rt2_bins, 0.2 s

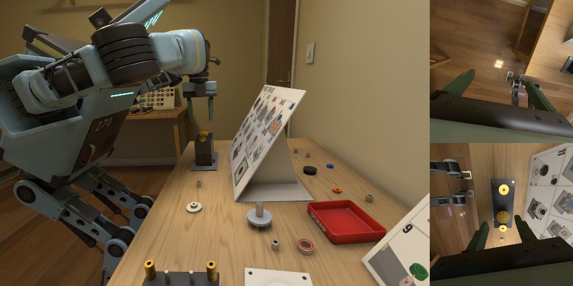R 480 -66 169, 0 0 -100, 97 24 0, 56. L 448 363 248, 0 0 -100, 0 -100 0, 110. Base. Camera 570 -757 297, -6 95 -30, 100 5 -5

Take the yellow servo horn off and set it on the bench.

0 128 126 125 128 128 105 125 128 128 128 128 128 128 0 128 128 128
